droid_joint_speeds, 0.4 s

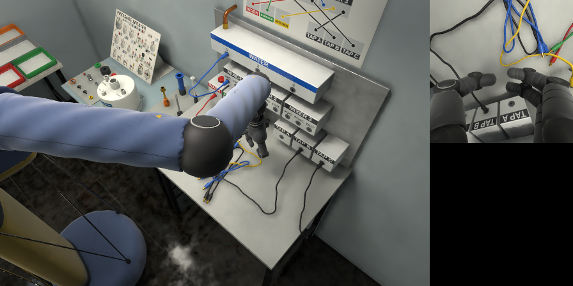R joints 85 53 -112 86 -60 -5 53, 811 -480 939, 10 -1 -100, 34 94 2, 18, tips 0 -21 158, 15 20 160, -15 20 160. Torso joints 924. Base. Camera 255 -969 1961, 35 49 -80, 76 -64 -6

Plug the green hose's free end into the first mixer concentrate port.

[-0.09, -0.02, 0.11, 0.20, -0.08, -0.11, 0.76, 0.88, 0.000, 0.000, 0.000, 0.000, 0.000, 0.000, 0.000, 0.000, 0.000, 0.005, 0.000, 0.000, 0.000]
